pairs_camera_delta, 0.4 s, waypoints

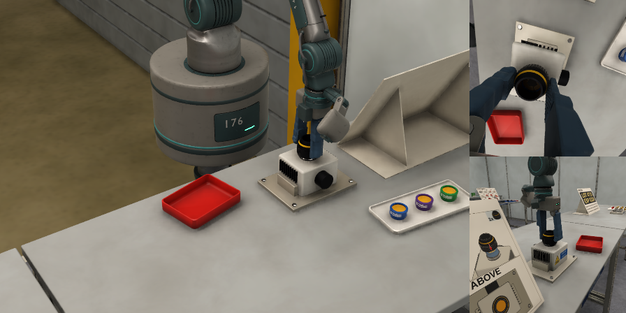R 192 -12 1804, 1 85 53, 50 46 -73, 54. Base. Camera 1082, -1 -84 -54

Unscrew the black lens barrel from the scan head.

position x=+9 y=-10 z=+4 rotation rx=+0.2 ry=-14.0 rz=-9.2 grip=-9 | base forward=+0 left=+0 turn_left=+0.0
